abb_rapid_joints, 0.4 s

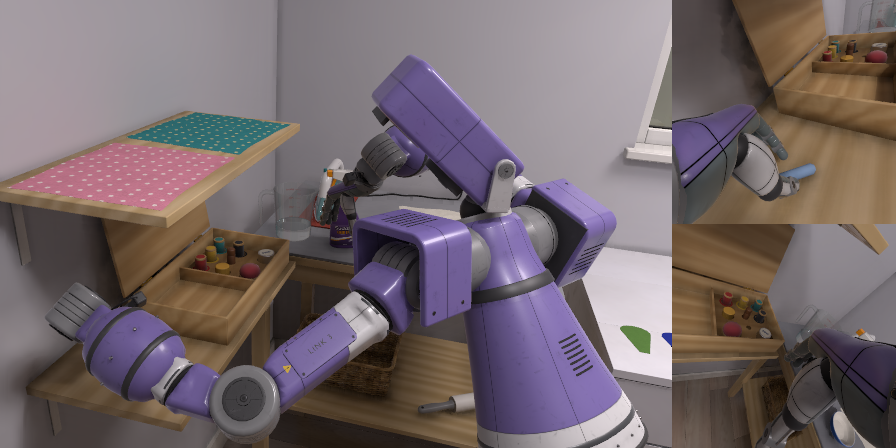R joints 138 10 -80 117 -106 104 -77, 413 76 183, 0 0 -100, 100 0 0, 96, tips 15 -12 123, 21 106 124, 4 106 125, -13 107 122. L joints 21 63 40 78 93 -86 -21, 404 542 34, -3 -38 -92, -100 8 1, 14, tips 15 -26 125, 15 -68 125, 6 -43 74, -10 -40 66. Torso joints 356. Base. Camera -469 758 676, 73 -56 -40, -58 -81 6
T_ROB_R: MoveAbsJ [137.9,10.2,-80.3,117.4,-105.9,104.2,-76.5], vmax, fine, tool0;
T_ROB_R: g_MoveTo 96.0;
T_ROB_R: Set_thumb [14.9,-11.9,123.1];
T_ROB_R: Set_index [21.1,105.6,124.2];
T_ROB_R: Set_middle [3.9,106.2,125.3];
T_ROB_R: Set_ring [-12.6,106.7,121.6];
T_ROB_L: MoveAbsJ [21.0,63.0,39.9,78.0,92.7,-86.1,-21.5], vmax, fine, tool0;
T_ROB_L: g_MoveTo 14.3;
T_ROB_L: Set_thumb [15.2,-26.1,124.8];
T_ROB_L: Set_index [15.2,-67.7,125.1];
T_ROB_L: Set_middle [6.1,-43.1,74.3];
T_ROB_L: Set_ring [-9.8,-40.2,65.8];
Set_torso [355.8];
Set_base [0.0,0.0,0.0];

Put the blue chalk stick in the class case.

T_ROB_L: MoveAbsJ [13.6,60.2,45.7,94.3,80.4,-81.8,-17.3], vmax, fine, tool0;
T_ROB_L: g_MoveTo 14.2;
T_ROB_L: Set_thumb [15.3,-26.1,124.8];
T_ROB_L: Set_index [15.0,-67.4,125.0];
T_ROB_L: Set_middle [6.1,-43.3,74.6];
T_ROB_L: Set_ring [-9.8,-40.1,65.3];
Set_base [0.0,-0.1,0.0];
